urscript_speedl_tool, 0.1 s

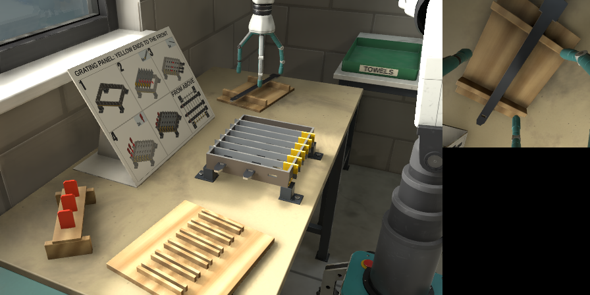R 131 495 1372, 1 100 0, 83 0 -56, 151, tips 0 -82 199, 71 41 200, -71 41 200. Base. Camera 569, 0 49 87, 100 0 0

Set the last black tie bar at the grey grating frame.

speedl(in_tool([0.001, 0.005, 0.010, 0.00, 0.00, 0.00]), a=5)
rq_move(66)
set_thumb([0.000, 0.040, 0.000])
set_index([-0.030, -0.018, -0.001])
set_middle([0.033, -0.019, 0.000])
set_base([0.000, 0.000, 0.00])
